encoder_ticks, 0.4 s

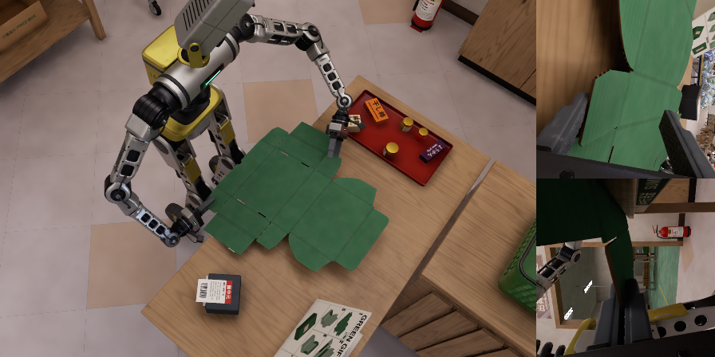R joints -6 47 -40 67 -23 80 -64, 250 -211 780, 16 99 4, 21 1 -98, 2. L joints 48 52 -71 77 -45 39 -15, 530 188 882, 36 -79 -50, -13 -57 81, 69. Torso joints 460. Base. Camera 787 -715 2448, -23 38 -90, 81 59 5
1978,2583,1597,2808,1786,2957,1318,2,2599,2642,1245,2926,1534,2487,1882,69,460,0,0,2048

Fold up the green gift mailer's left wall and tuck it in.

1979,2586,1595,2810,1782,2952,1323,0,2601,2640,1243,2927,1532,2486,1885,7,460,0,0,2048
